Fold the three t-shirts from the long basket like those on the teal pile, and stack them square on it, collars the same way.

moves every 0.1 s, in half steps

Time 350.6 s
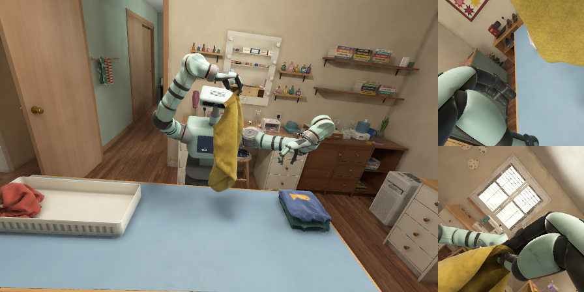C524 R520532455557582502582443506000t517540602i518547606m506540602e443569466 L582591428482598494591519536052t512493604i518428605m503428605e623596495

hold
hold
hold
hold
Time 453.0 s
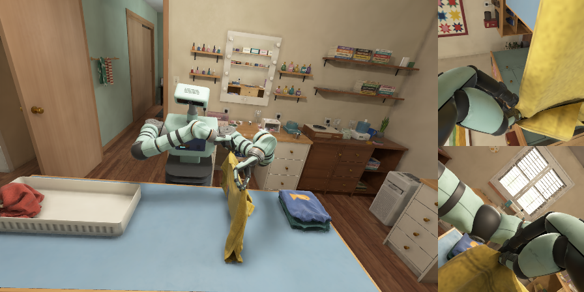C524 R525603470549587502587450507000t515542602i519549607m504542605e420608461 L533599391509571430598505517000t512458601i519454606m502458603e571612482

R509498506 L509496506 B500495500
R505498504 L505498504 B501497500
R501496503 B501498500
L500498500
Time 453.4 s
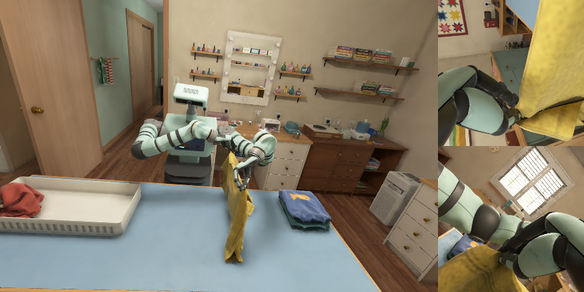C524 R525604470549587502587451507000t515542602i519549607m504542605e420607461 L533599390509571430598505517000t512458601i519454606m502458603e570612482

hold
R499496504
hold
hold
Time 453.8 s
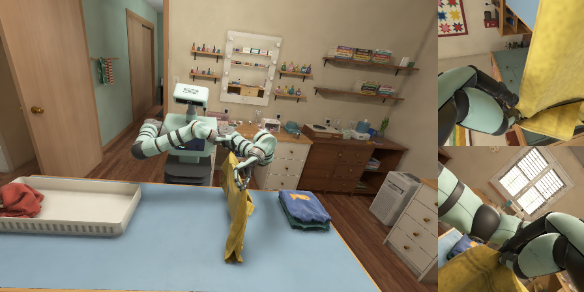C524 R525603470549587502587451507000t515542602i519549607m504542605e420607461 L533599391509571430598505517000t512458601i519454606m502458603e570612482

L497496503
hold
hold
hold
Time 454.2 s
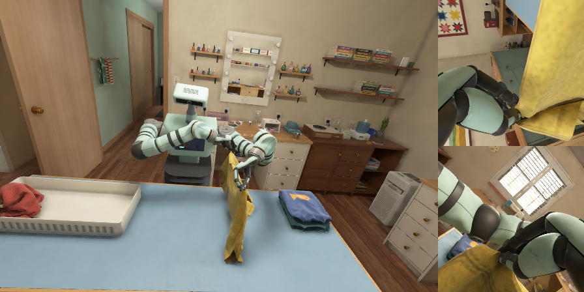C524 R525604470550587502587450507000t515542602i519549607m504542605e420607461 L533599391509571430598505517000t512458601i519454606m502458603e570612482

hold
hold
hold
hold
hold
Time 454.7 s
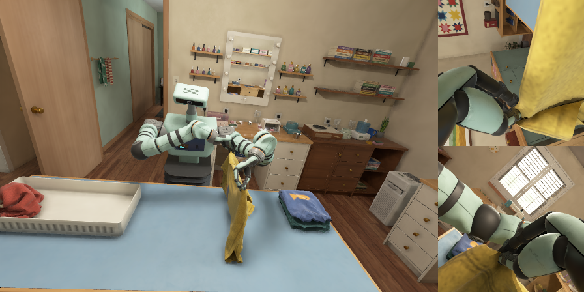C524 R525604470550587502587450507000t515542602i519549607m504542605e420607461 L533599391509571430598505517000t512458601i519454606m502458603e570612482

R480516503 L478514502501500496500
R461534501499500502500 L459534501506500491500
R452538500 L453540498506500490500
R452540500501500503500 L451538498506502491500
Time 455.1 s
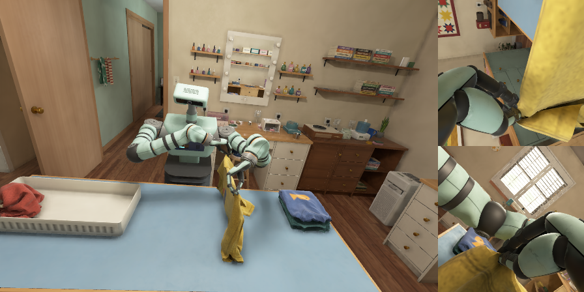C524 R518610469549587501587451507000t515542602i519549607m504542605e413613460 L526606390512573432599499517000t512458601i519454606m502458603e567614481

R457540500500500504500 L453538498506502491500
R459540501 L454540501506500491500
R457540500499498504500 L457540500506500491500
R457538500500498504500 L455540499506502491500
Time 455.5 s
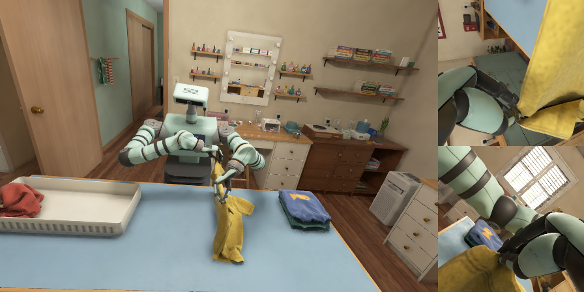C524 R509620469547588501588453507000t515542602i519549607m504542605e403620461 L516616389517575436598492516000t512458601i519454605m502458603e562617478

R457538500 L454540501506502491500
R457540500500500504500 L456540502506500491500
R457540500 L457538500506500491500
R457538500 L457538500506500491500
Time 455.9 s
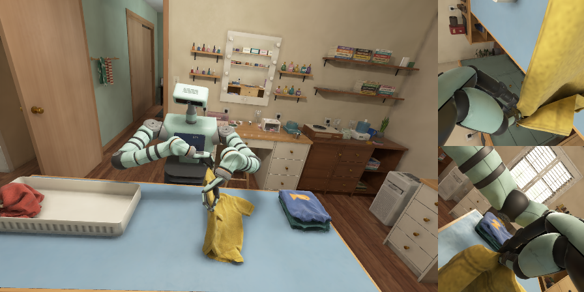C524 R499629468545589502589455507000t515542602i519549607m504542605e393626464 L507626389521576439598485515000t512458601i519454605m502458603e556620476

R458538498499500504500 L455540499506502491500
R460540499 L455540499506502491500
R459540501500500504500 L457540500506500491500
R457540500 L457538500506500491500
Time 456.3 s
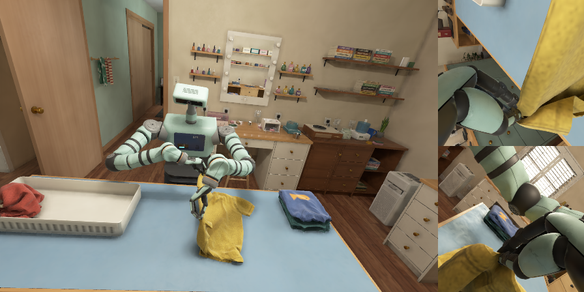C524 R489639467543590501590457507000t515542602i519549607m504542605e384632468 L497636388526577442596478514000t512458601i519454605m502458603e549622473

R457538500501498503500 L457538500506502491500
R459538501500498504500 L459540501506502491500
R461536500 L463536500505500493500
R466534499 L465534501503500497500
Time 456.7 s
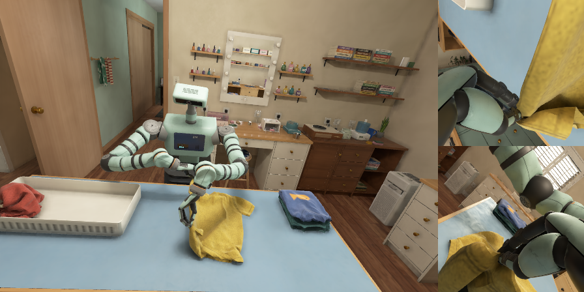C524 R480648467542591502591458507000t515542602i519549607m504542605e375637474 L488646387531578446595471512000t512458601i519454605m502458603e540623471

R468532498 L467532502503502499500
R468532498e475528529 L470532501503502497500
R470534501 L468530500
R468534500 L467530502501500498500
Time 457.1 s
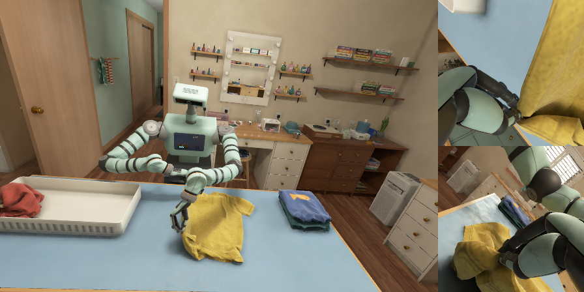C524 R473656466542591502591458507000t515542602i519549607m504542605e369642481 L480654387532579447595469511000t512458601i519454605m502458603e532625470

R468532500 L467530502503500497500m502510494
R468532500 L468530500503502497500
R468532500 L468530500
R470532499 L469530502501502498500m501511494
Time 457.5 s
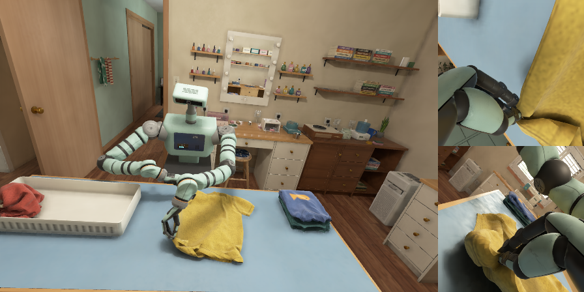C524 R465664466542591502591458507000t515542602i519549607m504542605e363646488 L473662386533579449594467509000t512458601i519454605m503458604e524626471

R470532499 L469530502503500497500
R470530501 L471528501503500497500
R482516501 L481514503
R495504502
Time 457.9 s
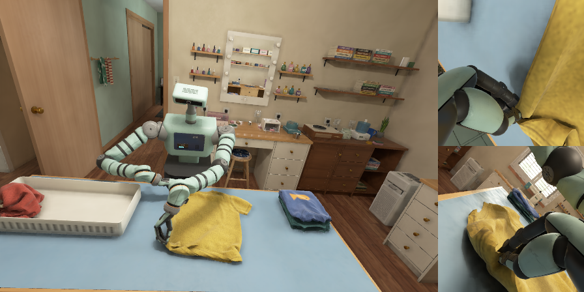C524 R459670465542591502591458507000t515542602i519549607m504542605e359648493 L466668386534580450593465508000t512458601i519454605m504458604e515626471

hold
hold
hold
hold
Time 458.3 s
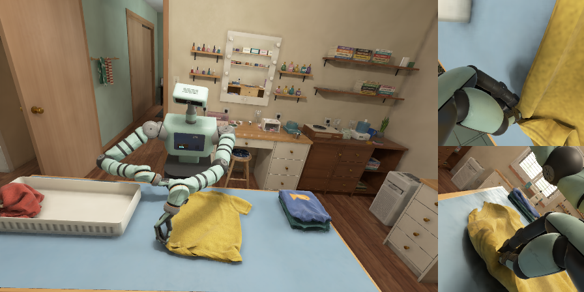C524 R459671465541591502591459507000t515542602i519549607m504542605e359648493 L466668386534580450593465508000t513458601i519454605m504458604e515626471

hold
hold
Rt503527481i496471484m500489493 Lt505474483i496525486m500510494
Rt500513493i497482492m500496497 Lt503487493i497514493m500503497
Rt498495501i498495498m499504500 Lt501505501i498502498m500496500
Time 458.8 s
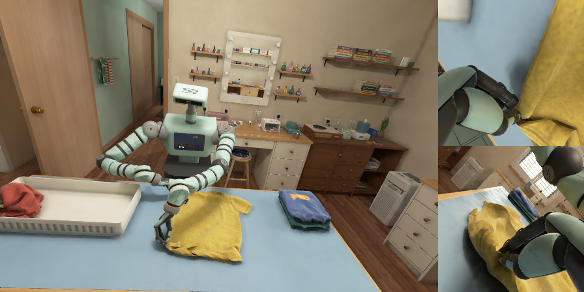C524 R459671465541591502591459507000t515541602i517550607m504543605e359648493 L466668386534580450593465508000t511459601i517453606m503457604e515626471

Rt498488503i499500499m499507501 Lt501512504i500498500m500493502
Rt498486503i501499498m500507501 Lt502514504i501498500m500493502
Rt498487502m500505500 Lt501514504m500493502
Rt499495501m500501500 Lt500506501m500497500
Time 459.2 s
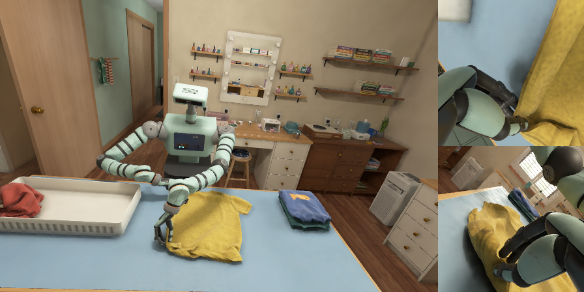C524 R459671465541591502591459507010t512527605i518549605m504550605e359648493 L466668386534580450593465508009t513472605i518451605m503450606e515626471

Rt501500500 Lt499500500m500500499
Rt500498500i500504501m500503500 Lt500501500i500497500m500498500
Rt500498500 Lm500498500
Ri500503500
hold
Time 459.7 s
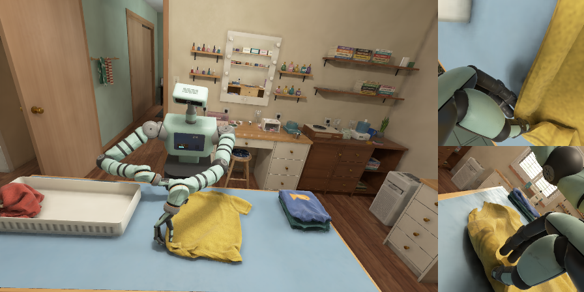C524 R459671465541591502591459507015t512525605i518553605m503553605e359648493 L466668386534580450593465508013t513473605i518448605m503448605e515626471

Rt500496500i500504500m500504500 Lt500504500i500497500m500496500
Li500497500
Ri500504500
Lm500499500
hold
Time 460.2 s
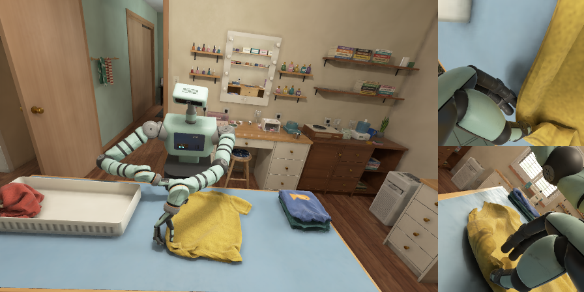C524 R459671465541591502591459507023t512522605i518557605m503557605e359648493 L466668386534580450593465508020t513477605i518445605m503444605e515626471

hold
Rt500496500i500504500m500504500 Lt500503500i500496500m500497500
hold
Li500497500
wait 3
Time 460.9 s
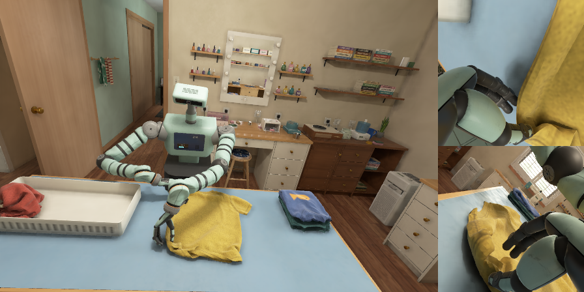C524 R459671465541591502591459507030t512518605i518561605m503561605e359648493 L466668386534580450593465508026t513480605i518441606m503441605e515626471

R501486503499500502500 L500488506501500503500
R499468502499502508500 L496472509501500507500
R497458501498502514500 L495460513500500511500
R497454503498500516500 L496458516502498512500
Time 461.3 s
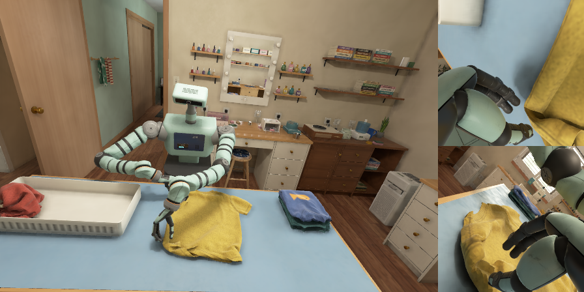C524 R458665465536593501593464507031t512518605i518561605m503561605e358642490 L465663387530581451595470508026t513480605i518441606m503441605e517626471

R497454503498500514500 L494460515502498512500
R495456502498500514500 L492460514502500512500
R494454500498504514500 L501458518504494512500t500501500m500499500
R491454496502514512500 L521454523507486516500
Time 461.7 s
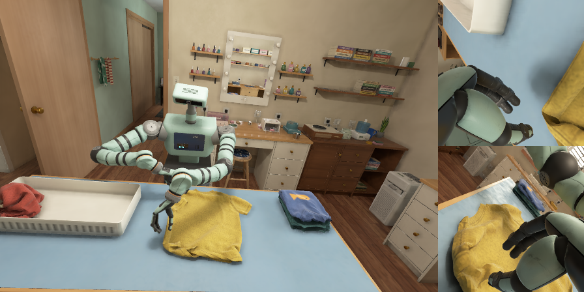C524 R456655465525597499597475506031t512518605i518561605m503561605e358631484 L464655390524585453597478510026t513480605i518441606m503441605e521625470

R488454493503520510500t500499500m500501500 L534450527508480518500t500502500i500499500m500499500
R488452493503522510500 L536450528508478518500
R488450493503522510500i500501500 L536452528510478517500i500498500m500499500
R488452493501522509500 L536450528510478517500i500499500
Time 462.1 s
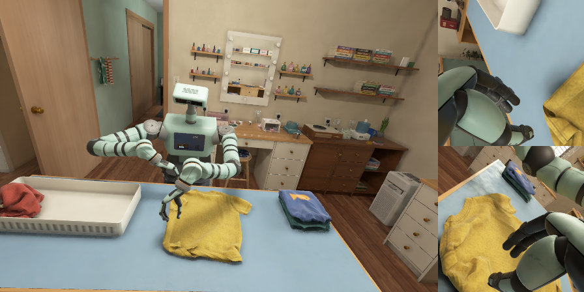C524 R452645463517598498598482489032t512517605i518561605m503562605e356619483 L472645396519591462596490525029t513481605i518440606m503440605e533625470

R488454493501522509500t501499500m500501500 L536450528508480516500t500501500i500499500m500499500
R488452493503522510500 L536452528510480517500m500499500
R488452493503522510500 L537452526510478517500t500502500i500499500m500499500
R488454493503522510500 L537450526510478519500m500499500
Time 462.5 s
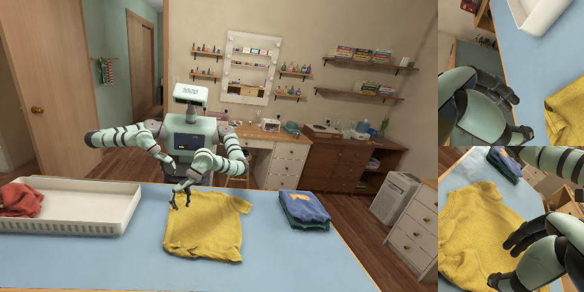C524 R449635462510599497595490472033t513517605i518562605m503562605e355608483 L480635402512595471592500540031t512482605i518439606m503439605e543623472

R487454490503522510500t500499500i500501500 L536448528510478519500i500498500m500499500
R487452490503522510500 L536448528508478516500i500499500m500499500
R487452490503522510500m500501500 L534450527508480516500t500501500i500499500m500498500
R486452492501522509500 L536452528510480517500m500499500
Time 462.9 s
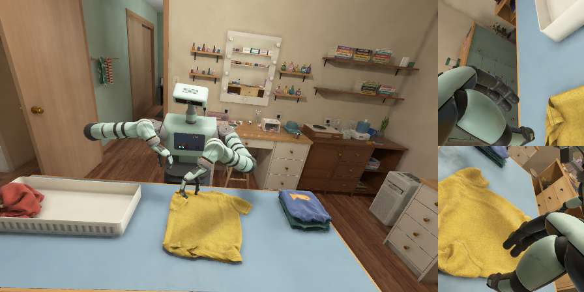C524 R446625460502600498590497456034t513516605i518563605m503563605e356598483 L488625408503598478583509555033t512483605i518438606m503437605e552619474

R486452492503524510500t500499500 L533452535510478513500t500501500i500499500m500499500
R487454495506524507500 L529454546511476504500
R486456498505524504500 L528456554513474501500t500501500
R484456498504526506500 L527456556513474499500
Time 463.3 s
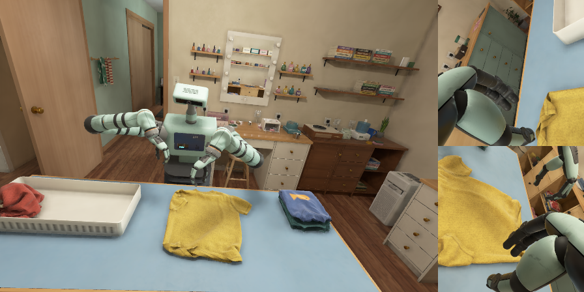C524 R443615458497600502580503440036t513515605i518563605m503563605e357589484 L496615418501599487571509570035t512484605i518437606m503437605e561612477

R484456498506526507500i500501500m500501500 L529456557516474498500t500501500i500499500m500499500
R486456497507524505500 L530456555516474498500
R486456497505524504500t500499500 L528456554513474499500t500501500
R486456497504526506500 L527456556513476499500
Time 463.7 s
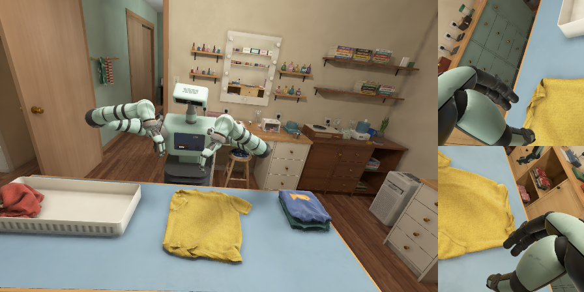C524 R440605458494600507566509426037t513515605i518564605m503564605e359582486 L502607431503600497555500584037t512485605i518436606m503436605e568598482

R486456497506526507500i500501500 L529456557514476497500
R486456498507524505500 L530454555514474497500
R486456498505524504500t500499500m500501500 L528454554513474499500t500501500i500499500m500499500
R484458496504526506500 L527456556513474499500
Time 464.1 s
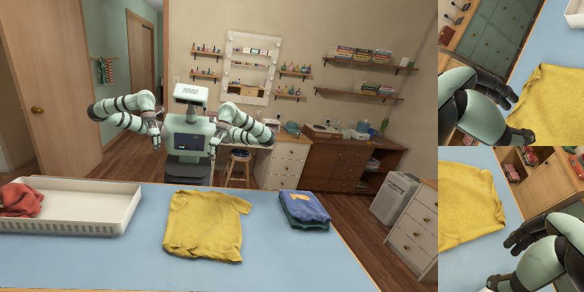C524 R437596457493599514550515415038t513514605i518565605m503565605e361574488 L509598444504600508537491592038t512486605i518436606m503435605e573584490

R484458496506526507500 L527456556514474497500
R484456498507526505500 L527454556516476498500
R487466499503518503500 L521464543511482500500
R495484502501508503500 L509482521504490500500
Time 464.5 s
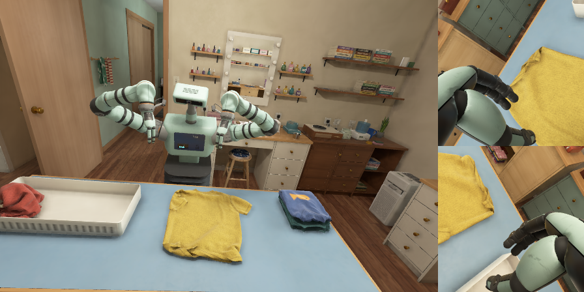C524 R434587456492598519533521408039t513514605i518565605m503565605e364568490 L515589457502598518520482596039t512486605i518435606m503435605e576573498

hold
R500498500
L500498500
hold
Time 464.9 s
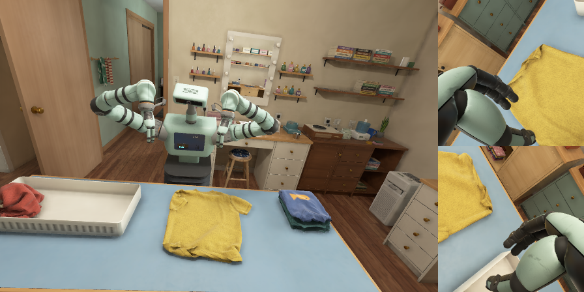C524 R434587456492598520532521408039t513514605i518565605m503565605e365568489 L515589457502598519519481596039t512486605i518435606m503435605e576573499

hold
R502498505
R500498504
hold
hold
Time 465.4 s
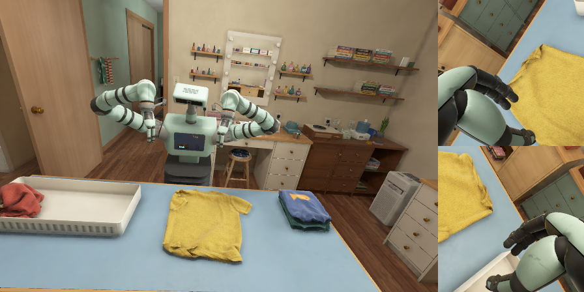C524 R434587456492598520532521408039t513514605i518565605m503565605e364567490 L515589457502598519519481596039t512486605i518435606m503435605e576573499

hold
B500501500
B498509500
B496524500
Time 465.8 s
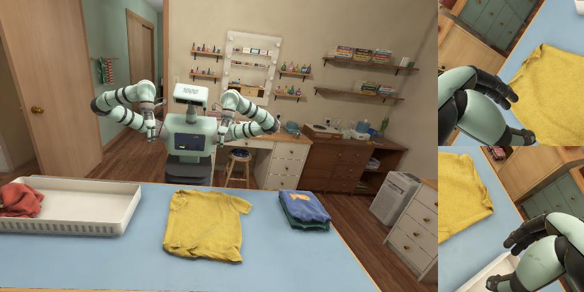C524 R435588457492598520532521408039t513514605i518565605m503565605e366567490 L516589457503598519518481596039t512486605i518435606m503435605e577573499

B493537500
B492545500
B492547500
B493541500
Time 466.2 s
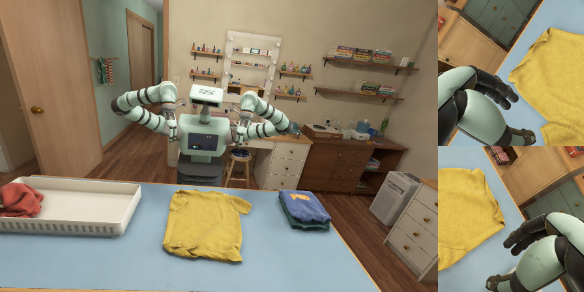C524 R458587463491598519532521408039t513514605i518565605m503565605e385567494 L539589463502598518519482596039t512486605i518435606m503435605e596573504

B495527500
B497511500
hold
hold
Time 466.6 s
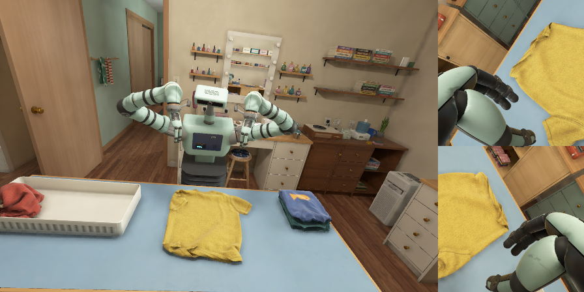C524 R460587463492598520532521408039t513514605i518565605m503565605e391568497 L541589464503598519519481596039t512486605i518435606m503435605e602572505

hold
hold
hold
hold
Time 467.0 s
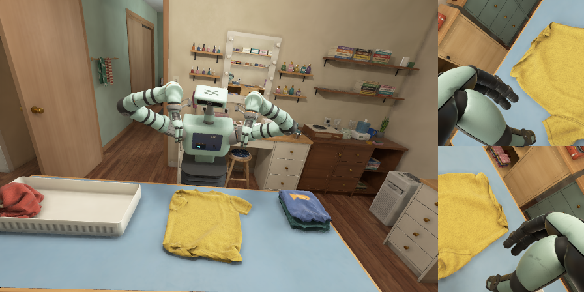C524 R462587464491598520532521408039t513514605i518565605m503565605e391567497 L543589464502598519519481596039t512486605i518435606m503435605e602573506

hold
hold
hold
R506520479496500499500 L501520477497500501500
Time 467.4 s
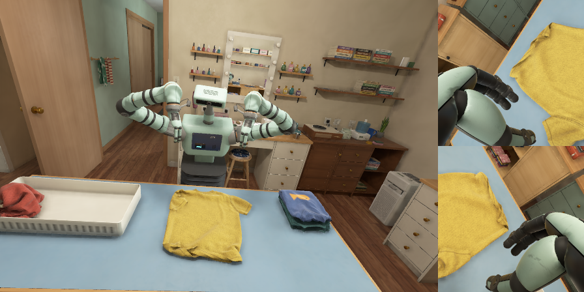C524 R461588463492598519532521408039t513514605i518565605m503565605e391567497 L542589463502598518519482597039t512486605i518435606m503435605e602573506

R512542455494500498500t500501500m500499500 L501542449493502501500
R514552445494502498500 L499552437493502501500
R511552446492502499500t500502500 L498552436493502501500
R510550448492500499500t500501500i500499500m500499500 L498550441493502501500
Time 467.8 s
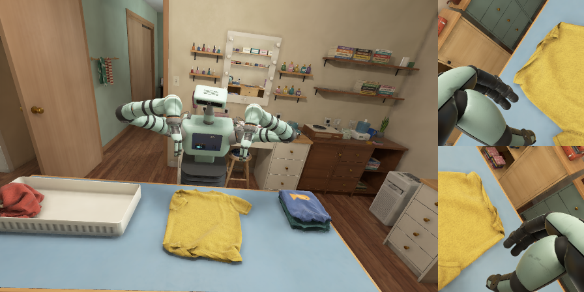C524 R464600450493599515532516407037t513515605i518565605m503564605e392574491 L542601448502599514520486597039t512486605i518435606m503435605e601582499

R509548450493500497500i499500500 L499548444490502503500
R509548450491502496500i500499500 L499550444490502503500
R510550448491502496500t500501500 L500550442493502501500e486560471
R512552449493502497500i500498500m500499500 L498548441493502501500
